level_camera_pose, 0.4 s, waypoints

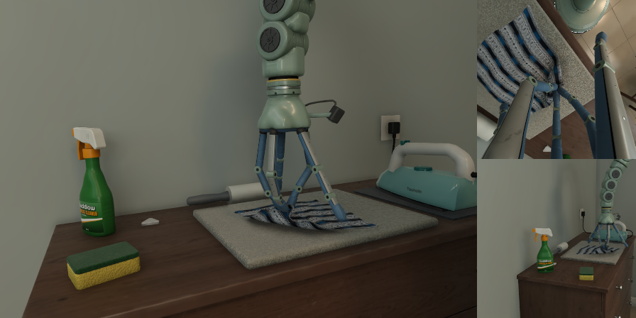R 82 170 608, 0 100 0, -95 0 -31, 0, tips 0 -6 192, 115 -37 184, 3 5 192, -4 6 192, -115 -37 184. Camera 241, -1 13 99, 100 4 0
R520543402500600500405500469000t500500500i500500500m500500500r500500500l500500500

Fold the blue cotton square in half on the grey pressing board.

R525540408500600500405500469044t500535479i505499497m480472481r520473481l494499496
